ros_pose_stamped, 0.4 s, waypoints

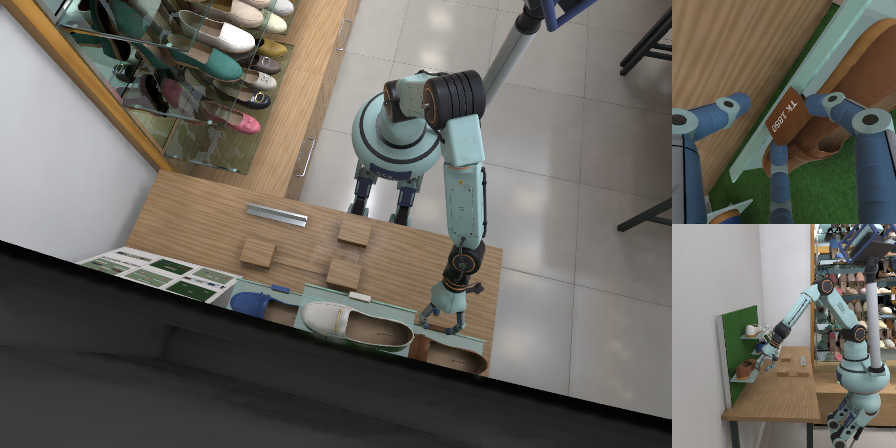R 559 211 183, 55 0 -84, 83 4 55, 53, tips 0 -41 147, 29 12 147, -28 10 147. Base. Camera 737 -12 1291, -33 -9 -94, -24 97 -1
pose: {position: {x: 0.5588, y: 0.2107, z: 0.1834}, orientation: {x: 0.664, y: 0.690, z: 0.199, w: 0.207}}
gripper: {position: 0.0526}
thumb: {thumb_x: 0.0000, thumb_y: -0.0414, thumb_z: 0.1466}
index: {index_x: 0.0288, index_y: 0.0123, index_z: 0.1471}
middle: {middle_x: -0.0284, middle_y: 0.0100, middle_z: 0.1468}
base: {forward: 0.0000, left: 0.0000, turn_left: 0.000}

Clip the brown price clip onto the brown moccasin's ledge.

pose: {position: {x: 0.5590, y: 0.2108, z: 0.1754}, orientation: {x: 0.664, y: 0.690, z: 0.199, w: 0.207}}
gripper: {position: 0.0377}
thumb: {thumb_x: 0.0000, thumb_y: -0.0413, thumb_z: 0.1463}
index: {index_x: 0.0116, index_y: 0.0092, index_z: 0.1419}
middle: {middle_x: -0.0116, middle_y: 0.0069, middle_z: 0.1417}
base: {forward: -0.0001, left: 0.0001, turn_left: 0.000}
